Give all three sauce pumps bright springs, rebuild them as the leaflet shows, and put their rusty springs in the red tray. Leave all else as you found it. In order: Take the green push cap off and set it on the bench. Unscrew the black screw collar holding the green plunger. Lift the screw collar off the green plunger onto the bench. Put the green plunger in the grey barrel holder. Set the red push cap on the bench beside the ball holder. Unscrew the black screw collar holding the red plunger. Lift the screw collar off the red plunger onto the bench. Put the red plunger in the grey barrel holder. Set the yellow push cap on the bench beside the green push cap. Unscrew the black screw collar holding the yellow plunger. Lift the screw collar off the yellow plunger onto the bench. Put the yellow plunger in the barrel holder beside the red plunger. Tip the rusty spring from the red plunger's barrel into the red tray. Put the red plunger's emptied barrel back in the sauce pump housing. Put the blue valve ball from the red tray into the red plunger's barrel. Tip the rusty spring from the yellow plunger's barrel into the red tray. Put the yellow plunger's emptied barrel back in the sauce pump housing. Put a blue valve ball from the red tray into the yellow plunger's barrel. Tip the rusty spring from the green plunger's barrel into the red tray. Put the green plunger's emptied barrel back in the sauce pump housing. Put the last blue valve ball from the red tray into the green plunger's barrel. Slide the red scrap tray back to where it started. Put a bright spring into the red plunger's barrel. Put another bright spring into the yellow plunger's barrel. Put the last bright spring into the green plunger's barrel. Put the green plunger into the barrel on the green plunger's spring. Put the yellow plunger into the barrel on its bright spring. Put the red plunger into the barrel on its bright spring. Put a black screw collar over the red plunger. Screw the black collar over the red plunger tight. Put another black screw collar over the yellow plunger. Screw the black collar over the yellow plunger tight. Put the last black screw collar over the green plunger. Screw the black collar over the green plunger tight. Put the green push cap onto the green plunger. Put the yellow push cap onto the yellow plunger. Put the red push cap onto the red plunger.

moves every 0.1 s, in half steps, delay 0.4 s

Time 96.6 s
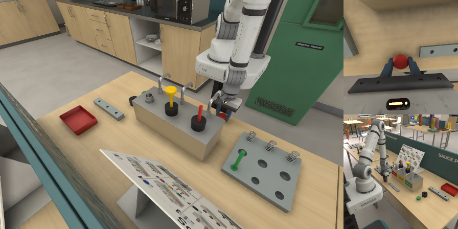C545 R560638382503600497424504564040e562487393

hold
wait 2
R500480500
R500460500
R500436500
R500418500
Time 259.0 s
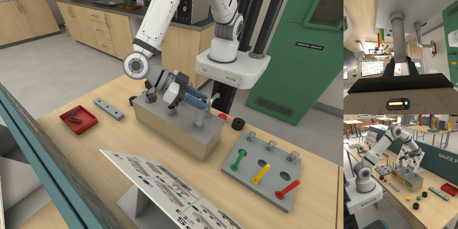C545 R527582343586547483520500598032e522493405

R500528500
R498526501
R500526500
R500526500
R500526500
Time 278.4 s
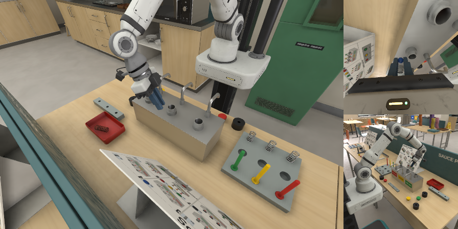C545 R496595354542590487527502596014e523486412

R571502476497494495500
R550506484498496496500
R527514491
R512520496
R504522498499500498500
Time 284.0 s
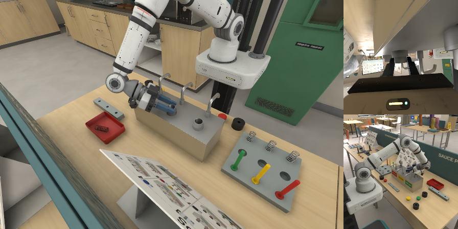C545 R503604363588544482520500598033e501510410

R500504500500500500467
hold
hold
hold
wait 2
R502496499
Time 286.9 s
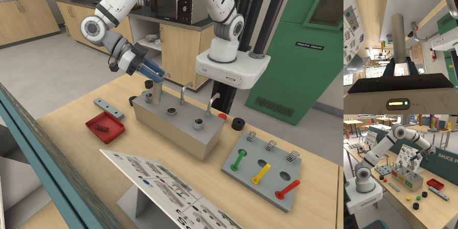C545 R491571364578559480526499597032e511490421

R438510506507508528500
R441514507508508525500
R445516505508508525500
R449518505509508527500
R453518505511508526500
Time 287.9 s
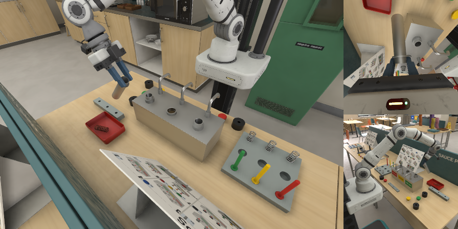C545 R459578368538591482541501591032e509490423

R461528502515508526500
R462528501513508527500
R463526503512506525500
R462526505514506524500
R463526503515508526500
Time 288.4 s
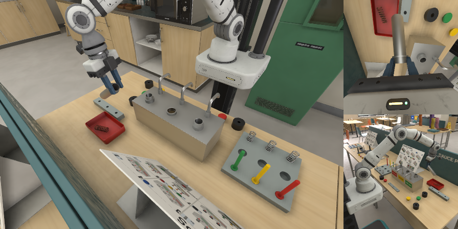C545 R447587369512599494548500588032e509493420

R466528503513508527500
R464526504513506527500
R462526505514506524500
R464528504514508524500
R464526504515508526500
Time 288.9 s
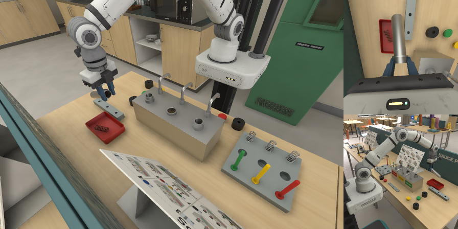C545 R437594369491600505553500584032e508496416

R467520505514506524500
R473514504510504520500
R481512503507504514500
R492504502
hold
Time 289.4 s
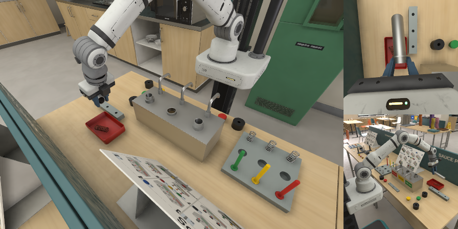C545 R426602371469593520559503581032e506504410

hold
R501496502502500504500
hold
R501506502
R497524504
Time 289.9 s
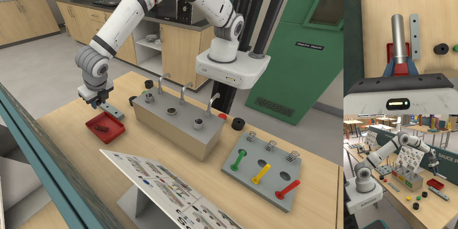C545 R424604371464590523560504580032e506506408

R496540504504500503500
R493548504
R493550504502500504500
R494550505502500504500
R495550507502500504500
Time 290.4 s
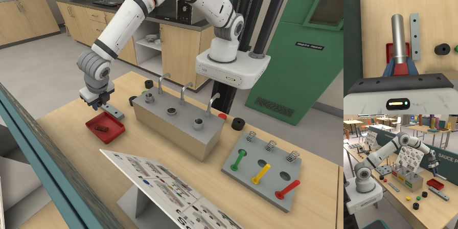C545 R423609372462590524560504580032e505508407

R495548507503500505500
R495538507505500506500
R495526507506500508500
R496514506508500512500
R496508506509500513500
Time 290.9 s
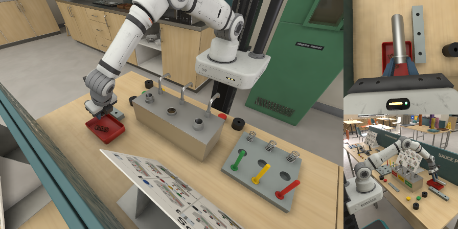C545 R421624373460588525560504580032e501517405

R494504505511500513500
R492502506511500513500
R495502507509500513500
R495504507509500513500
R494504505512500514500
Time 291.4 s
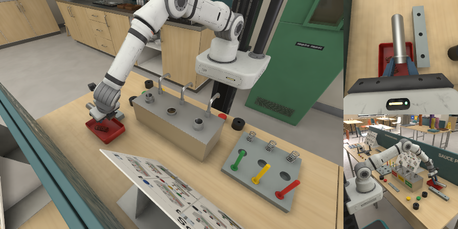C545 R420629375453582532560504580032e501522402

R494504505512500514500
R496504504509500513500
R496502506509500513500
R494502505511498513500
R495502503510500511500
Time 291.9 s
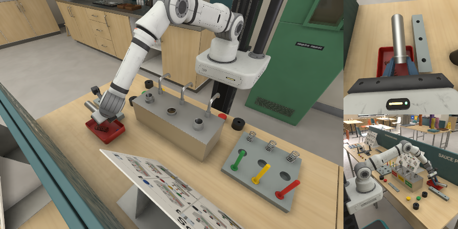C545 R418630376443573539559504580032e501526399

R496502502506500508500
hold
hold
hold
hold
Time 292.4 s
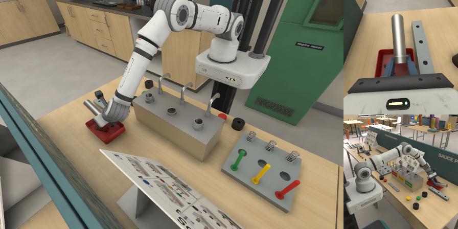C545 R416631377437565543559503581032e502530397

hold
hold
hold
hold
hold
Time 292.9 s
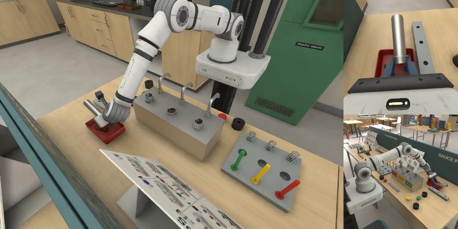C545 R416631377437564543559503581032e502531397

hold
hold
hold
hold
R501498502503500505500
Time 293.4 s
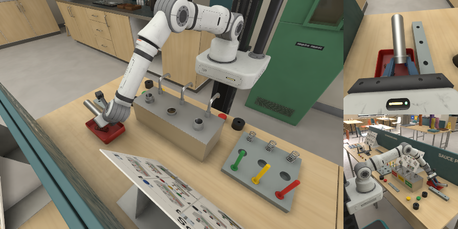C545 R416631377437564543559503581032e502531397

R501498502507500510500
R500500500508500512500
R500500500509500513500
R499498503509500513500
R499498503511500513500
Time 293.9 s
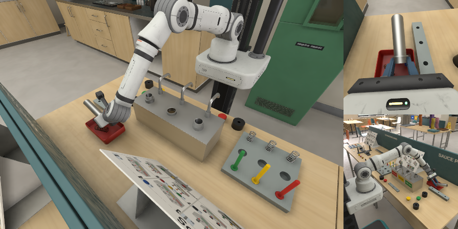C545 R416631377435562544559504581032e502531397

R498500501510500511500
R498500501506500508500
R501498502503500505500
R501496502
hold
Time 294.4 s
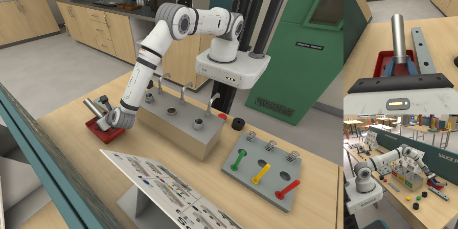C545 R416632378429550549558503581032e503537394

R500498500
R500498500501500502500
R499492503504500504500
R496486504505500506500
R494482505506500508500
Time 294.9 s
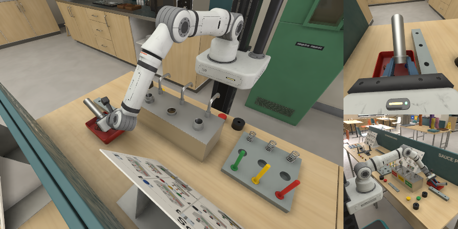C545 R416632378428548550558503581032e503538393

R492482506507500510500
R494484505507500510500
R496486504506500508500
hold
hold
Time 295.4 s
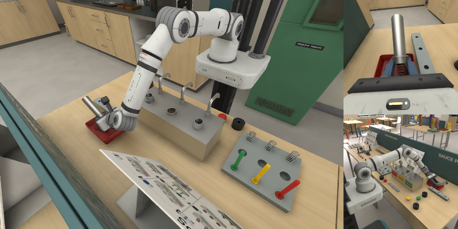C545 R414629379426543551558503581032e503538393

hold
R496492504499500498500
R490488507496500497500
R491484509496500496500
R496484506495500494500
R499482503493500490500
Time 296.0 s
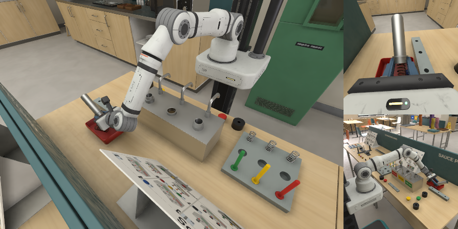C545 R414628379424539552558503582032e502538393

R500480500491500487500
R503476501488500484500
R504476500488500484500
R504478500489500487500
R502484499494500492500
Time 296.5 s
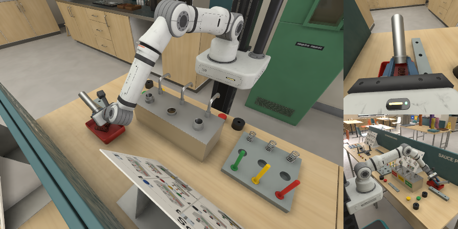C545 R412624381428548550558503581032e502531397

R502490499
R502494499500502500500
hold
R500498500500500500500
hold
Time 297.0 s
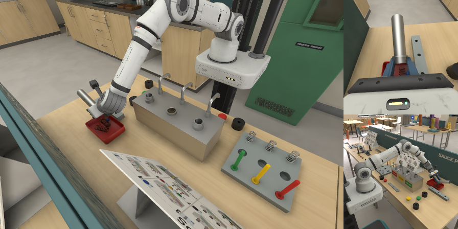C545 R412619380434560544558504581032e502523400

hold
R506492499496500497500
R512484496493498490500
R517474494489498483500
R520468490486498480500
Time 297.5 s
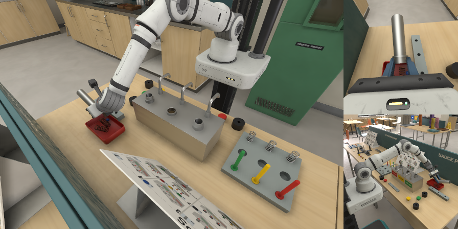C545 R412619380435561544559504581032e502523400

R521466488485496478500
R524468490484496477500
R524466490484498477500
R523464488484498477500
R523464488484496477500
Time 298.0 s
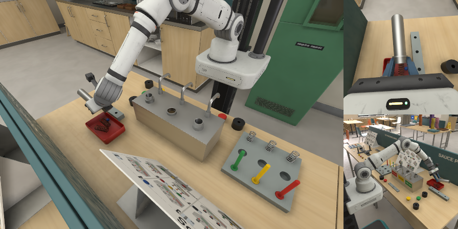C545 R416614378443574537558504582032e504513404

R523466488485496478500
R526466489487496478500
R529466490486496476500
R531468491486496476500
R536468491487496478500
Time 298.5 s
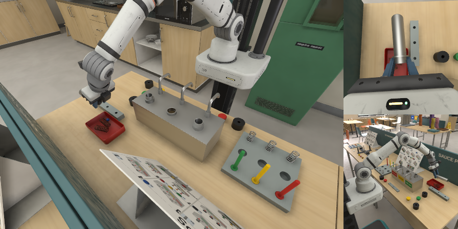C545 R422606376459588523556504583032e505505410

R540470491487494478500
R541470493488494475500
R541470493488494475500
R541470493488494475500
R544470494488494475500
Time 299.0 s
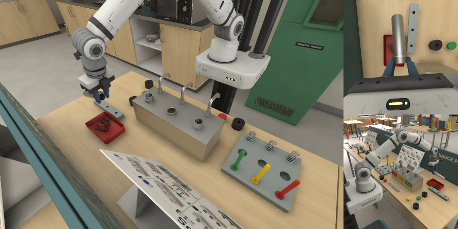C545 R430598373480597509553503585032e507498415

R545470496488492475500
R545468496488492477500
R546470493490494476500
R546470493489494474500
R544470494488494475500
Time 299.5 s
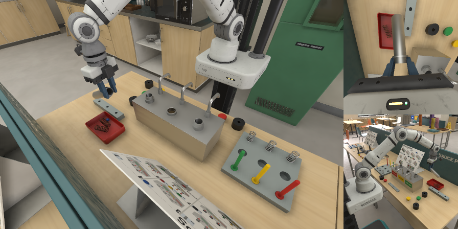C545 R443590370506600495548502588032e508493420

R545470496488494475500
R547470497489494474500
R549472496489492474500
R551476495491492473500
R553478494492492475500
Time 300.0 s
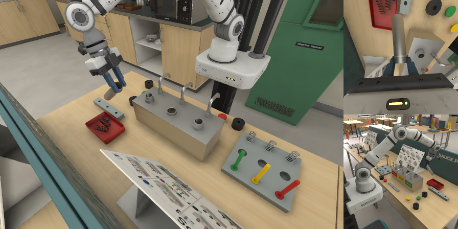C545 R455582368529594484543502590032e509491423

R555480493492490475500
R559482493491490473500
R563486491493490472500
R564488493494490474500
R564486493494490474500
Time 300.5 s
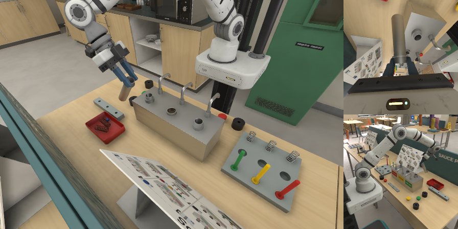C545 R469576366552583479536501593032e509490423

R562484494494490474500
R562486494494490474500
R558490496494490474500
R553494498494492479500
R539500498496496484500
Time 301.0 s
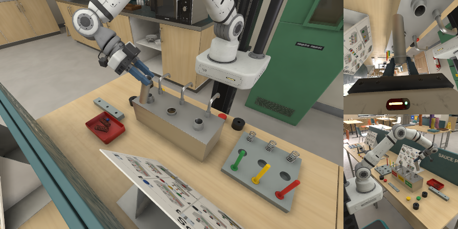C545 R486572364573565480527499596032e510491421

R528508497497496490500
R519516497499498494500
R515522499500500496500
R512522501498500496500
R511518499
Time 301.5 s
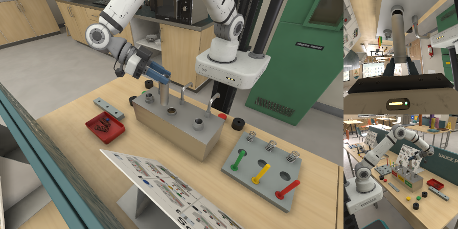C545 R499571363585549482521500598032e511492418

R506510499
hold
hold
hold
hold
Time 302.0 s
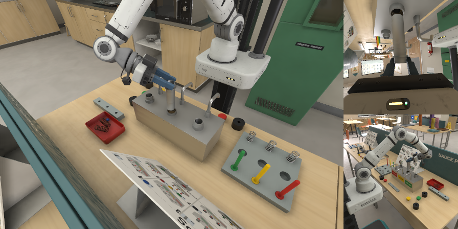C545 R503577362587546482520500598032e510494416

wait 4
R500500500499500498500
R498504501
R499508503501500497500
R499508503
R501508502
R501508502
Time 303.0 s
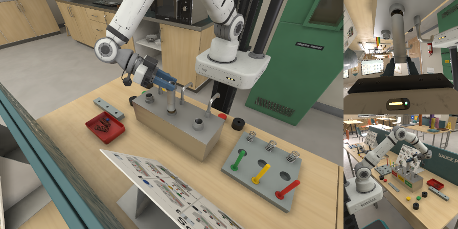C545 R503577362587545482520500598032e510494416

R501510502
R500508500
R500504500
hold
hold
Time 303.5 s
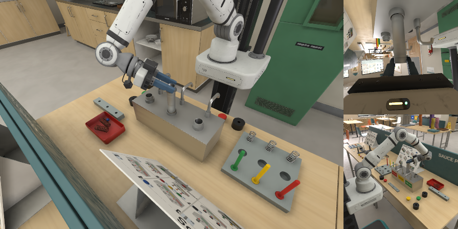C545 R503580363588545483520499598032e509496415

R500510500
R500524500
R500532500
R501534502
R501532502
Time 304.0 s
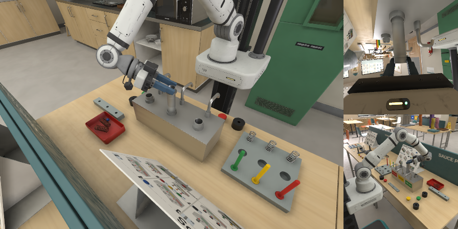C545 R503581363588545483520499598032e508496415

R501532502
R500532500
R500534500
R500534500
R500532500
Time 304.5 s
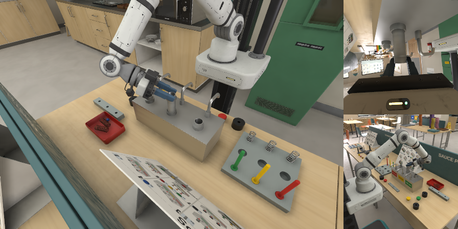C545 R503590363588545483520499598032e506501413

R501526502
R501520502
R501516502
R501514502
R500510500
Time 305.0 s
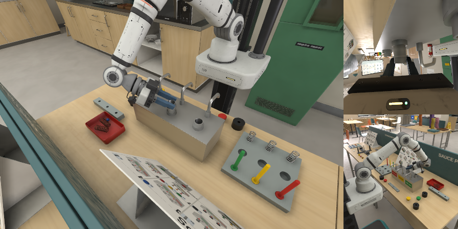C545 R503600363588545483520499598032e503508410

R500508500
hold
R501502502
R501502502500500500500
hold
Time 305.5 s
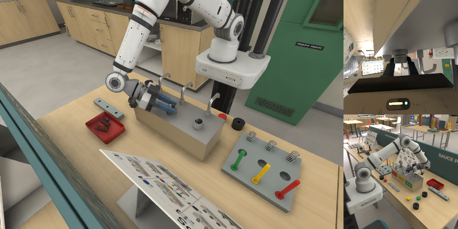C545 R503604363588545483520499598032e502510410

R500502500500500500519
hold
hold
R501502502
hold
hold
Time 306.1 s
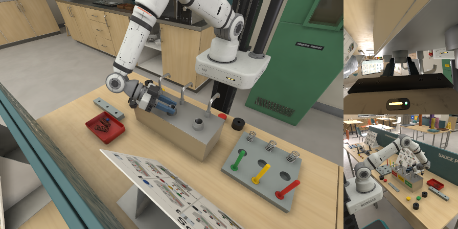C545 R503604363588545482520500598042e501510410

hold
R498480501501500502500
R495464503502500504478
R487458506499496507500
R475466508499492512500
R458482510499488516500
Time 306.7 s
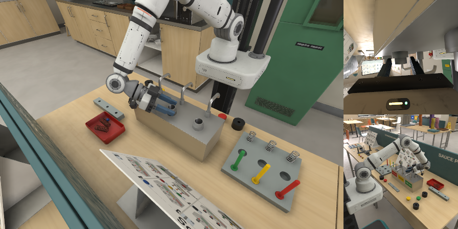C545 R503604363588545482520500598051e502509410

R446498513498484519500
R440508514497482521500
R438510515496482524500
R439510517496482524500
R438508515496480524500
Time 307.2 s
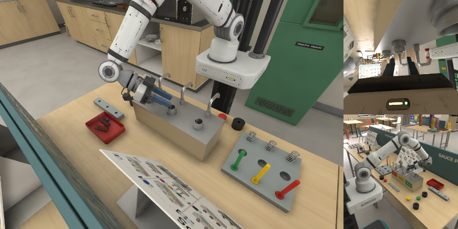C545 R496597365584554488513502599029e503505412

R438510515496480524500
R438510515498482523500
R439510517498482523500
R436510516496480524500
R436510516496480524500
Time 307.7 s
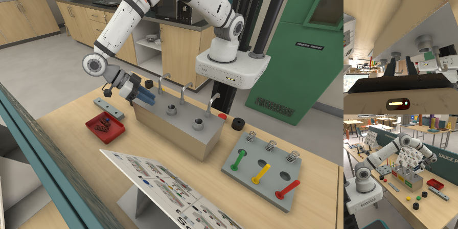C545 R479599369571570500494506600029e501508413

R436510516496482524500
R437512513496482524500
R439514512495480522500
R444518512493480521500
R446522513492480520500
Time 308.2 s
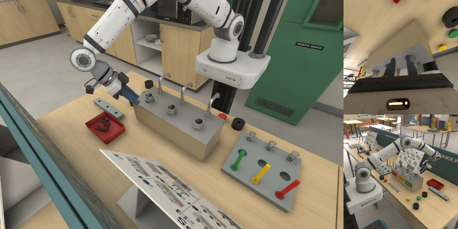C545 R461602373553584508475506597029e499510413

R448524512491478518500
R447528510489478519500
R449530510489478519500
R452530511488478517500
R451532509488478517500
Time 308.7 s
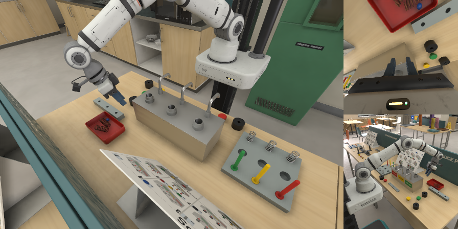C545 R445607376534593511457505590029e496512414

R449532510488478517500
R450532511487476518500
R453532512487478515500
R460532509489482514500
R467534505490486512500
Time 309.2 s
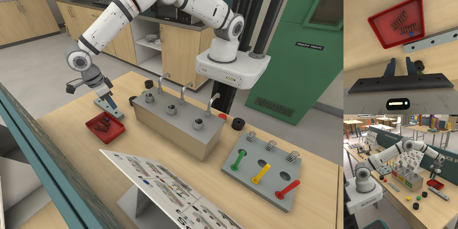C545 R431615379517598506438506578029e493515417

R480532501495490507500
R489530501497494504500
R496530500499498503500
R500528500
R502516499
